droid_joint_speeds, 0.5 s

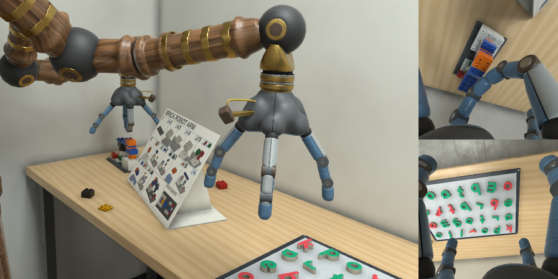R joints -73 50 77 95 -50 -103 -103, 631 26 269, 0 0 -100, 0 100 0, 195, tips 0 -110 179, 109 0 179, 0 109 179, -109 0 179. L joints -30 -38 93 99 38 -98 63, 72 779 151, 0 1 -100, 49 -87 0, 0, tips 0 8 160, 135 0 166, 0 -7 159, -134 0 166. Torso joints 584. Base. Camera 635 -711 540, -15 96 -25, 98 17 5

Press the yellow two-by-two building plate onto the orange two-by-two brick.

[0.00, 0.00, 0.00, -0.01, 0.00, 0.00, 0.00, 0.00, 0.000, 0.000, 0.000, 0.000, 0.000, 0.000, 0.000, 0.000, 0.000, 0.000, 0.000, 0.000, 0.76, -0.16, -0.59, 0.57, 0.12, -0.04, -0.75, 0.80, 0.000, 0.029, 0.006, 0.012, 0.001, -0.010, 0.000, -0.037, 0.013, -0.009, 0.000, -0.008, 0.000, 0.000, 0.000, 0.000]
